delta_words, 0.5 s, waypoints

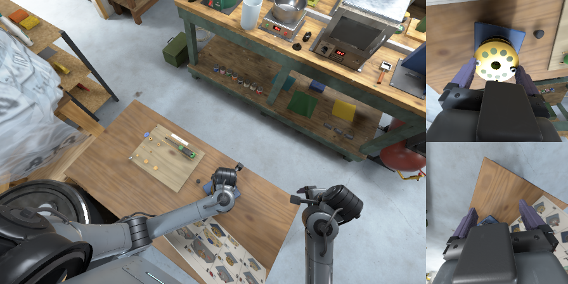R 330 713 39, 0 100 0, 5 0 -100, 94. L 42 855 129, 0 100 0, -55 0 84, 88. Base. Camera 965, 0 93 38, 100 0 0

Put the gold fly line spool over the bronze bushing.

R right 0 L down 12 tipaway 0 close 10 B500500500
